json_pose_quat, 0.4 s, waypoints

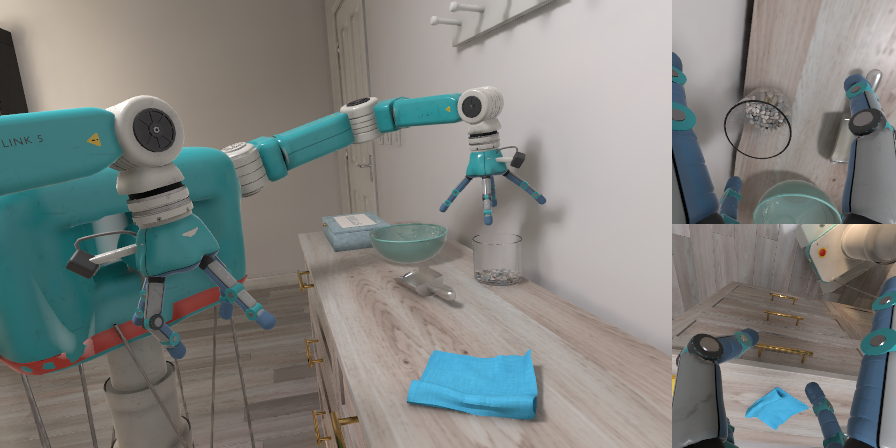R 384 -108 1018, 8 12 -99, -21 97 11, 64, tips 0 -39 123, 95 0 110, 0 39 123, -90 0 114. L 500 531 1031, 5 7 -100, 23 -97 -5, 126, tips 0 73 123, 96 0 108, 0 -73 123, -96 0 108. Camera 788 -381 1215, -59 78 -20, 80 59 -9
{"right": {"position": [0.384, -0.108, 1.018], "rotation": [0.049, -0.101, 0.992, 0.058], "gripper": 0.064, "thumb": [0.000, -0.039, 0.123], "index": [0.095, 0.000, 0.110], "middle": [0.000, 0.039, 0.123], "ring": [-0.090, 0.000, 0.114]}, "left": {"position": [0.500, 0.531, 1.031], "rotation": [0.031, -0.992, -0.117, -0.031], "gripper": 0.126, "thumb": [0.000, 0.073, 0.123], "index": [0.096, 0.000, 0.108], "middle": [0.000, -0.073, 0.123], "ring": [-0.096, 0.000, 0.108]}}

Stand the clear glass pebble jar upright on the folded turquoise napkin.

{"right": {"gripper": 0.065, "index": [0.097, 0.000, 0.108], "middle": [0.000, 0.040, 0.123], "ring": [-0.094, 0.000, 0.110]}, "left": {"position": [0.479, 0.582, 1.035], "rotation": [0.040, -0.998, 0.049, -0.028], "thumb": [0.000, 0.072, 0.123], "index": [0.096, 0.000, 0.109], "ring": [-0.096, 0.000, 0.109]}}
